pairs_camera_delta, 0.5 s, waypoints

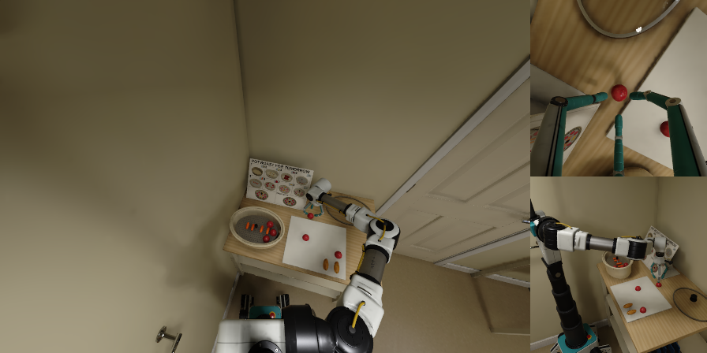R 303 232 1248, 0 61 79, -23 77 -59, 48, tips 0 -31 199, 26 15 200, -26 15 200. Base. Camera 1194, 0 -61 -79

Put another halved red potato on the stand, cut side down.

position x=+6 y=+9 z=+15 rotation rx=+0.0 ry=+0.4 rz=+0.3 grip=-1 thumb thumb_x=+0 thumb_y=+1 thumb_z=+1 index index_x=+0 index_y=+0 index_z=+0 middle middle_x=+0 middle_y=+0 middle_z=+0 | base forward=+0 left=+0 turn_left=+0.0
